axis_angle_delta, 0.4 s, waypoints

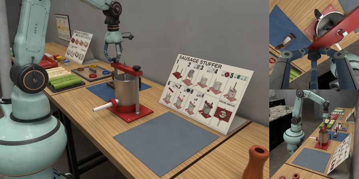R 413 29 267, 0 0 -100, -95 -31 0, 33, tips 0 -25 146, 21 12 146, -21 12 146. Base. Camera -195 -913 566, 57 72 -40, 78 -62 -3

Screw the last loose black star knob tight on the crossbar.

position: 0.0 0.0 0.2; rotation: -0.29 -0.42 0.86 0.2; gripper: 3.7; thumb: 0.0 -0.3 0.0; index: 0.3 0.1 0.0; middle: -0.3 0.1 0.0
base: 0.0 0.0 0.0
